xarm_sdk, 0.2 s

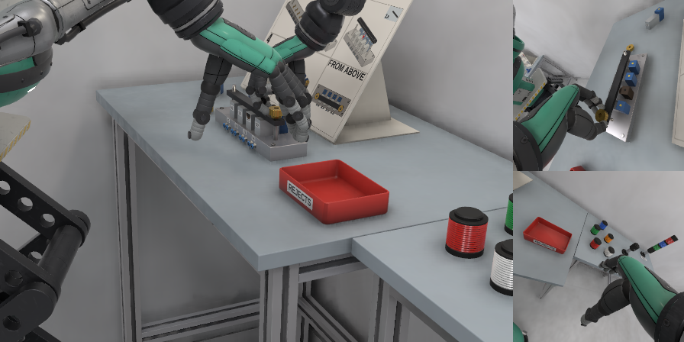R 410 -171 187, 0 0 -100, 99 17 0, 96, tips 15 -12 123, 21 106 124, 4 106 125, -13 107 122, -28 104 102. L 462 256 85, 0 0 -100, 94 -33 0, 20, tips 15 -30 124, 24 -65 125, 6 -65 125, -10 -40 63, -21 -39 57. Camera 410 -1021 466, 1 93 -36, 100 -1 2
right.set_servo_cartesian([410.1, -170.6, 186.5, 179.9, -0.1, 99.8])
right.set_gripper_position(850)
right.move_thumb(14.9, -12.0, 123.1)
right.move_index(21.1, 105.6, 124.2)
right.move_middle(4.0, 106.3, 125.3)
right.move_ring(-12.5, 106.7, 121.6)
right.move_little(-28.2, 104.4, 102.2)
left.set_servo_cartesian([462.3, 255.9, 85.3, -179.9, 0.1, 70.7])
left.set_gripper_position(176)
left.move_thumb(15.2, -30.2, 124.1)
left.move_index(24.4, -65.3, 125.4)
left.move_middle(6.4, -65.0, 124.9)
left.move_ring(-9.9, -40.1, 63.0)
left.move_little(-21.0, -38.9, 56.5)

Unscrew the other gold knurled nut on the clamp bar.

right.set_servo_cartesian([409.8, -170.2, 186.8, 179.9, -0.1, 99.8])
left.set_servo_cartesian([462.0, 257.1, 85.9, -179.9, 0.1, 84.1])
left.set_gripper_position(44)
left.move_thumb(17.7, -51.6, 116.4)
left.move_index(22.0, -54.3, 122.4)
left.move_middle(6.2, -54.9, 120.9)
left.move_ring(-9.9, -40.2, 60.2)
left.move_little(-20.0, -39.9, 54.1)
